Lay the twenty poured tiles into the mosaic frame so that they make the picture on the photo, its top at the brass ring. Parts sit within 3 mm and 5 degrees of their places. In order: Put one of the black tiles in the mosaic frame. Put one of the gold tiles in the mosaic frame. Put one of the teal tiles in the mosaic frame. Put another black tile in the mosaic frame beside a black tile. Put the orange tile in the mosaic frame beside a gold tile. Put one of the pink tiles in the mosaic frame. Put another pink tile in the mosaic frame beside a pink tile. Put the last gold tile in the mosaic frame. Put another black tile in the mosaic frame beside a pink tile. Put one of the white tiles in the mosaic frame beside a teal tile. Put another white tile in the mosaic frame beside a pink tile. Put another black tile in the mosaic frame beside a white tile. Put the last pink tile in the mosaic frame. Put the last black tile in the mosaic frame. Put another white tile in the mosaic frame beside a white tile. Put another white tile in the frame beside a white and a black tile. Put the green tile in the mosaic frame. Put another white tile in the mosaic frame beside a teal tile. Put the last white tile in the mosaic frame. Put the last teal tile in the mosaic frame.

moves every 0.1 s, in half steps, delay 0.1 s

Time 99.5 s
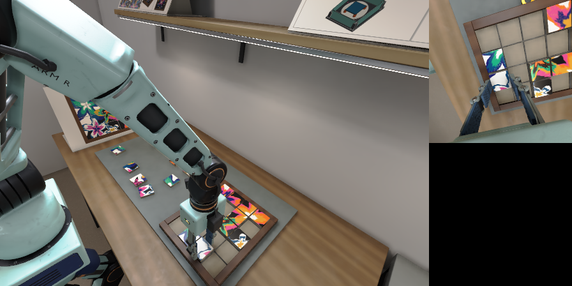C534 R501636329500600500572500570048e453497301

hold
hold
R500502500501500498515
R500502500501500498510
hold
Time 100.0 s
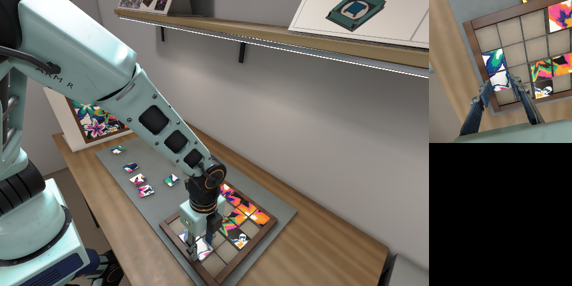C534 R501636329500600500572500570048e453498301

hold
hold
hold
R500492500
R498484500
R494476508
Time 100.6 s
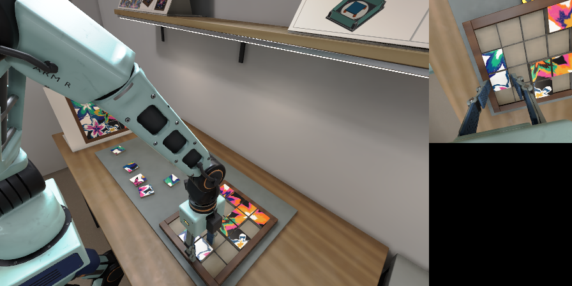C534 R501636329501600500572499570058e453497301

R484472519
R461476541500498500500
R438482565e471478532
R422490584500498502500
R416496590500496502500
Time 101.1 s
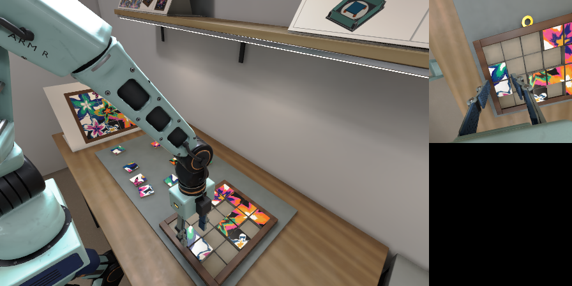C534 R495630335501600500571499570058e445492306

R414500592
R412500593500498502500
R413500595500496502500
R415500594
R415500594
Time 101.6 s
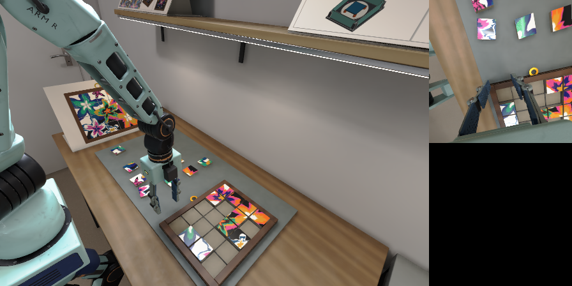C534 R469629363501600500569499573058e439488321

R414502592502498501500
R414508592502496501500
R418512591500496502500
R426516581
R440518565502498501500
